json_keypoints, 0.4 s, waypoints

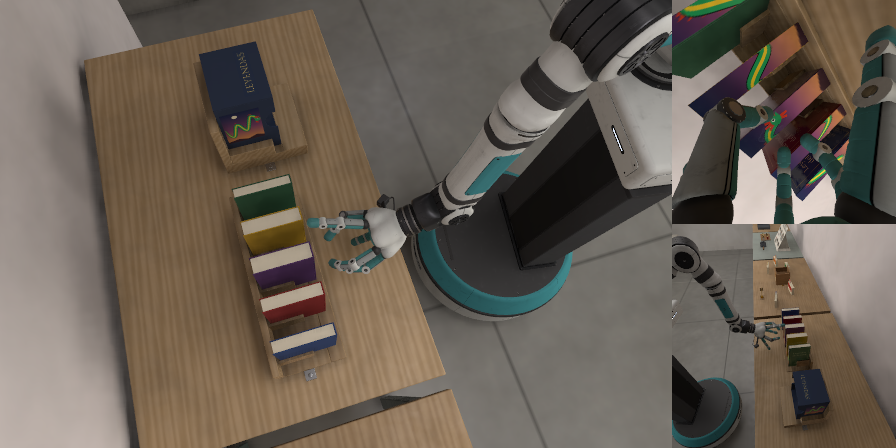R 673 208 134, 89 14 -43, -15 99 0, 46, tips 0 -34 146, 112 -36 130, 17 24 146, -17 24 146, -112 -36 130. Base. Camera 724 473 1039, -6 -34 -94, -99 14 2
{"arm": {"points": [566.0, 190.9, 184.7, 678.4, 174.9, 133.7, 668.1, 240.2, 133.5], "thumb": [0.0, -33.8, 145.9], "index": [111.7, -36.1, 130.2], "middle": [17.5, 24.0, 146.0], "ring": [-17.5, 24.0, 146.0], "little": [-111.7, -36.1, 130.2]}, "base": [0.0, 0.0, 0.000]}

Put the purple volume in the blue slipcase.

{"arm": {"points": [633.2, 198.6, 182.6, 746.3, 182.3, 132.3, 735.1, 250.6, 132.6], "thumb": [0.0, -30.9, 146.5], "index": [113.3, -36.9, 128.6], "middle": [18.2, 24.8, 146.6], "ring": [-18.1, 24.8, 146.6], "little": [-112.1, -36.0, 129.8]}, "base": [0.1, 0.1, 0.000]}
